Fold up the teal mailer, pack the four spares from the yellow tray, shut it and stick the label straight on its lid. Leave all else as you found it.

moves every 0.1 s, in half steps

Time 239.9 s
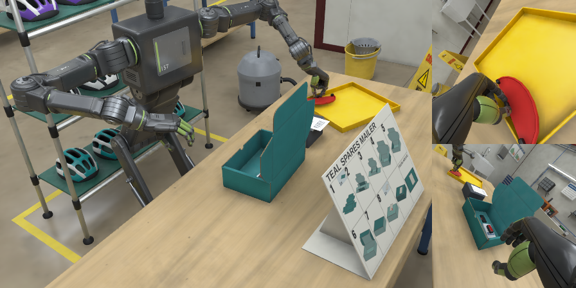C532 R461677533534594507592465518042t515518624i520575625m504575625r487576622l473578609e353636547 L591717672490599497405489471000t515460624i515435626m506456575r490460566l479461559e543641734

Lt502485493i503517494m500500497
Lt502485494m500500497r500500497
Lm500500497r500500497l501499498
L497496501m500500497l501499498
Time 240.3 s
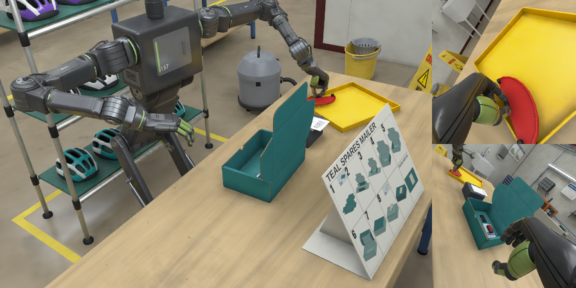C532 R461677533534594507592465518042t515518624i520575625m504575625r487576622l473578609e353636547 L591717672490599497405489471000t515459624i516438625m507456570r490460562l479461556e543641734

L497486501m500500497r500500497l501499498
L499474502i501515495m500500497r500500497l500500498
L498462499500500494500
L496452499501500490500m500500497r500499497l500500498
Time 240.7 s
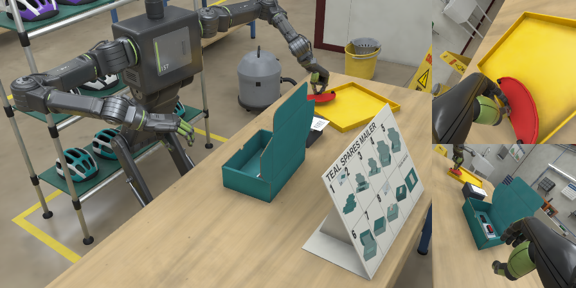C532 R461677533534594507592465518042t515518624i520575625m504575625r487576622l473578609e353636547 L591712672492600497405491471000t515459624i515438625m507456567r491460559l479460553e543641735

L494444500505500487500
L495442502505500487500
L497462503503500492500m500499498r499499499l500499499
hold
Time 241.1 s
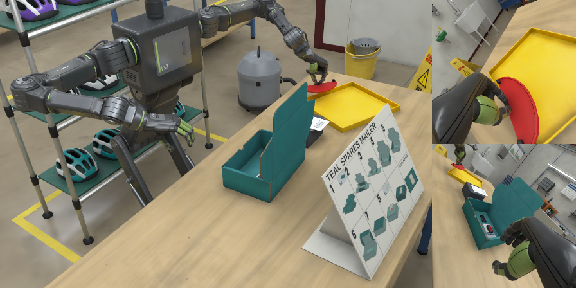C532 R461677532534594507592465518042t515518624i520575625m504575625r487576622l473578609e353636547 L590701672500600499404500471000t515459624i515438625m507456564r490459557l479459552e541639737

hold
Lr500499499l500499499
hold
hold
L491486484501516498500
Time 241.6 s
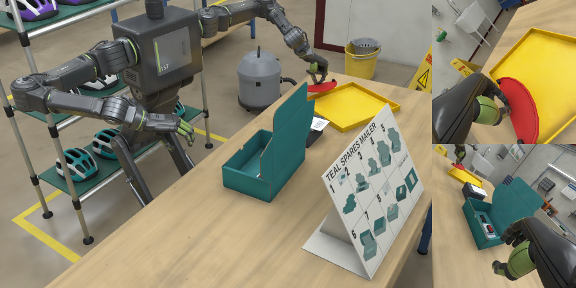C532 R461677533534594507592465518042t515518624i520575625m504575625r487576622l473578609e353636547 L590701672500600500404500472000t515459624i515438625m507455563r490458556l478458551e541639737

L482474468501532498500
L479468463500536500500
L477470462500536500500
L472476458498536499500
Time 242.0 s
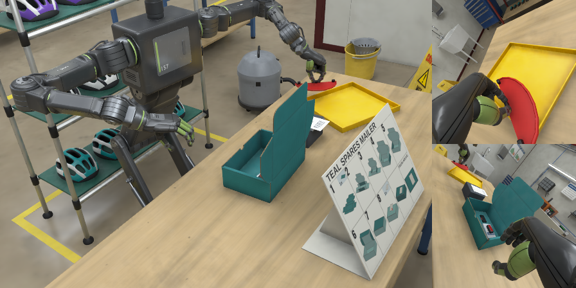C532 R461677533534594507592465518042t515518624i520575625m504575625r487576622l473578609e353636547 L586695663500600500400500500000t515459624i515438625m507455563r490458556l478458551e541639737

L467484450498536499500
L462490444500536500500
L459494441500538500500
L460496439499538502500
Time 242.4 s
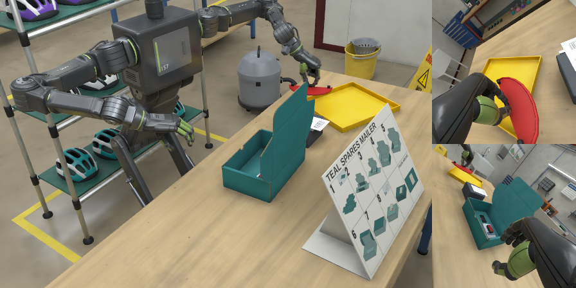C532 R461677532534594507592465518042t515518624i520575625m504575625r487576622l473578609e353636547 L578693650500600500404500528000t515459624i515438625m507455563r490458556l478458551e543639734

L461496437499536502500
L461496437500536500500
L461496437498536499500e522500468
L463494438498536499500e521496465
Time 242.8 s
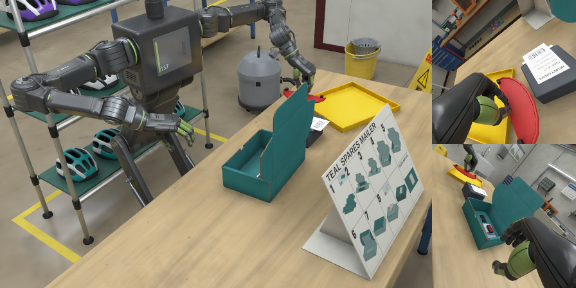C532 R461677532534594507592465518042t515518624i520575625m504575625r487576622l473578609e353636547 L569693636500600500415500553000t515459624i515438625m507455563r490458556l478458551e548640727

L463492436498536499500
L463494438500536500500
L463494438500536500500
L463492438497536501500
